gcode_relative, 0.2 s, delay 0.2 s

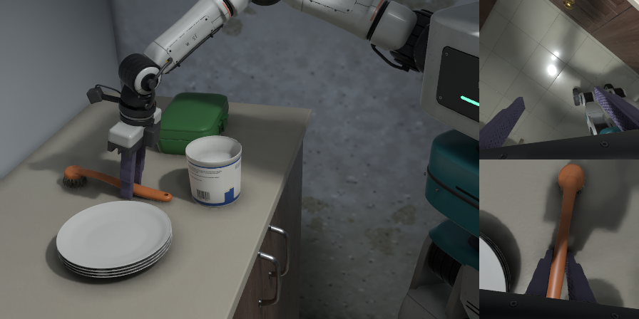R 541 -507 15, 13 -16 -98, -76 -65 0, 24. L 419 335 301, 0 0 -100, 0 -100 0, 128. Camera 850 528 669, -42 -76 -49, -87 49 -3

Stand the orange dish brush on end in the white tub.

T1 G91 G1 X0.7 Y2.7 Z22.9 A3.6 B-1.2 C-2.1 S14.7
